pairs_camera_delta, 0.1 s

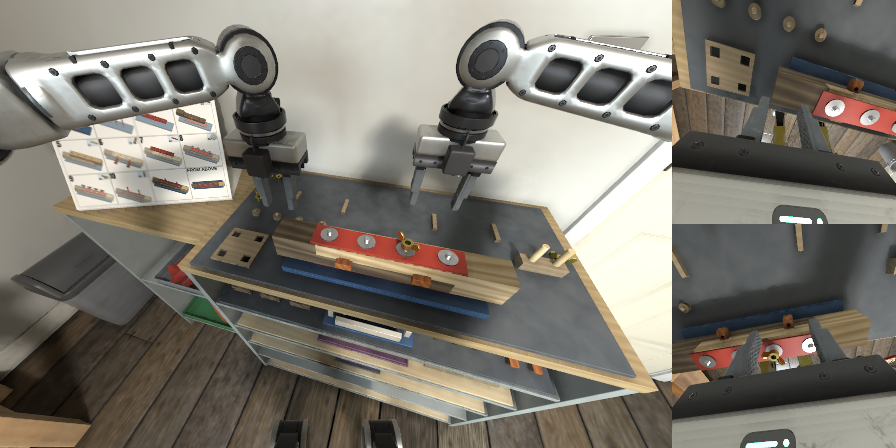R 177 -44 403, 0 71 70, 98 15 -16, 62. L -103 -44 409, 0 70 71, 98 14 -15, 38. Base. Head 0 45. Camera 421, 0 -71 -71

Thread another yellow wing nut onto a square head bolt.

R: position x=+2 y=+4 z=+6 rotation rx=+0.5 ry=-3.9 rz=-3.9 | L: position x=+0 y=+0 z=+0 | base forward=+0 left=+0 turn_left=+0.0
